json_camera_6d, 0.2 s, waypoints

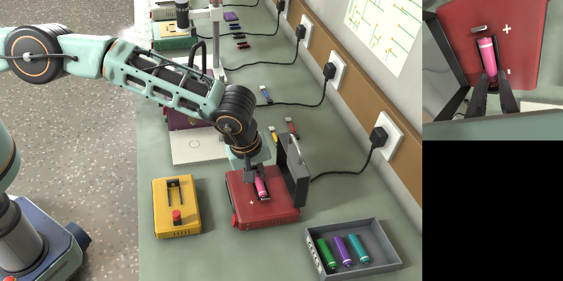R 111 92 823, 29 65 70, -94 32 10, 16. Camera 691, -1 -71 -70
{"arm": {"position": [0.111, 0.092, 0.823], "rotation": [0.165, 0.691, -0.704, -0.942, 0.322, 0.095], "gripper": 0.016}}

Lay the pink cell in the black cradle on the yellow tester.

{"arm": {"position": [0.111, 0.091, 0.823], "rotation": [0.165, 0.693, -0.702, -0.942, 0.321, 0.095], "gripper": 0.013}}
